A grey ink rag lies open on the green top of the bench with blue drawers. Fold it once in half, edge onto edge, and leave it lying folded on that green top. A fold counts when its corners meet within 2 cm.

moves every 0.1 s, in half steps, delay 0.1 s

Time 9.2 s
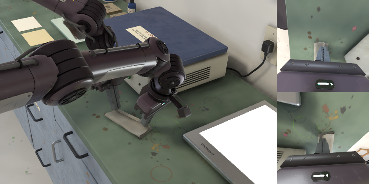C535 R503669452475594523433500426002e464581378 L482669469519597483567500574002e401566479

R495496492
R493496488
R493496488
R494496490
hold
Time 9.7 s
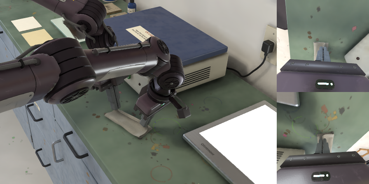C535 R503669452475594523433500426002e465580378 L482669469519597483567500574002e401566479

hold
R496498493500500500530 L498498497500500500530
hold
hold
hold
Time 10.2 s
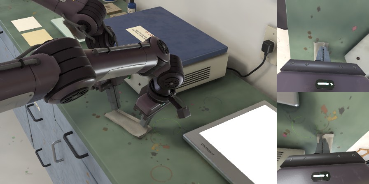C535 R503669452474594523433500426005e465580378 L482669469519597483567500574002e401566479

hold
hold
hold
hold
R496494493500500500514 L499498498500500500514
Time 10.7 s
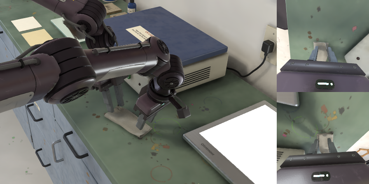C535 R503669452474594523433500426032e465580378 L482669469518597483567500574032e401566479

R496480493 L499484498
R495462492500500500523 L498464497500500500510
R498442482 L488440496
R498428471 L476426496e477458512
R498424459 L466424495e468452513
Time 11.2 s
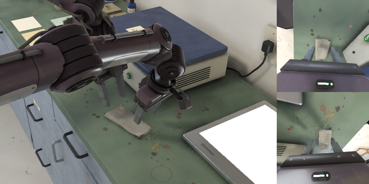C535 R503660450475594523433500426055e468573375 L480660469519597483567500574055e399562480

R497430454 L461430494
R498454466 L471456495
R498480485 L489482497
R497500495
L500500500
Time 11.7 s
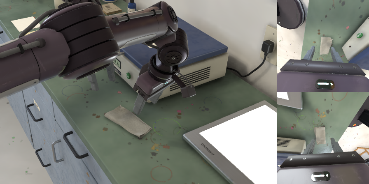C535 R503648443475594523433500426055e476559364 L474648468519597483567500574055e390552484

hold
hold
hold
R496498498 L498496497
hold
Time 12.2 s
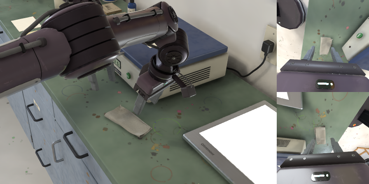C535 R503648443474594523433500426055e476559364 L474648468518597483567500574055e390552484

hold
hold
hold
hold
L498498497
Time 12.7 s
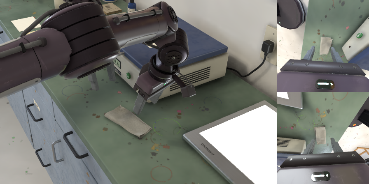C535 R503648444474594523433500426055e475559365 L474648469518597483567500574055e390552484

hold
hold
hold
hold
hold
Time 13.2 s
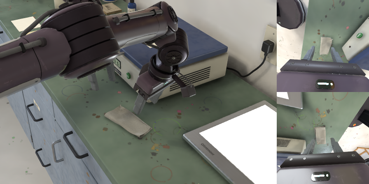C535 R503648444474594523433500426055e475559365 L474648468518597483567500574055e390552484

done
